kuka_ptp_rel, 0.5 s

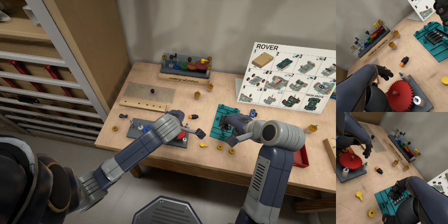R joints -38 7 41 119 12 -91 -25, 423 -153 135, 0 0 -100, 91 42 0, 38, tips 15 21 124, 24 73 125, 6 74 125, -10 40 66, -21 39 59. L joints 35 15 -76 107 -10 -80 40, 437 44 81, 3 -1 -100, -100 5 -3, 88, tips 15 4 125, 24 -99 125, 7 -98 125, -10 -40 66, -22 -39 60. Torso joints 655. Base. Head 12 55. Camera 103 15 685, 56 12 -82, 21 -98 0

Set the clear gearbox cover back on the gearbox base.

R: PTP_REL {A1 0.03, A2 0.08, A3 0.00, A4 0.07, A5 -0.02, A6 -0.13, A7 -0.02}
R: GRIP(37.9)
L: PTP_REL {A1 -2.72, A2 4.32, A3 1.03, A4 2.27, A5 2.99, A6 -4.53, A7 2.12}
L: GRIP(87.4)
